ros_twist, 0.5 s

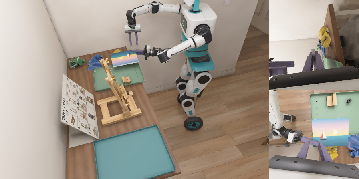R 555 -20 199, 0 0 -100, 100 -1 0, 39. L 581 -56 98, 98 -19 3, 2 -8 -100, 11. Base. Camera 512 1446 1042, 4 -72 -69, -100 2 -9

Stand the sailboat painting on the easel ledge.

right_twist: {linear: {x: 0.000, y: 0.000, z: 0.000}, angular: {x: 0.00, y: 0.00, z: 0.00}}
right_gripper: {position: 0.039}
left_twist: {linear: {x: 0.001, y: 0.002, z: 0.006}, angular: {x: 0.00, y: 0.00, z: 0.00}}
left_gripper: {position: 0.008}
cmd_vel: {linear: {x: 0.000, y: 0.000}, angular: {z: 0.000}}
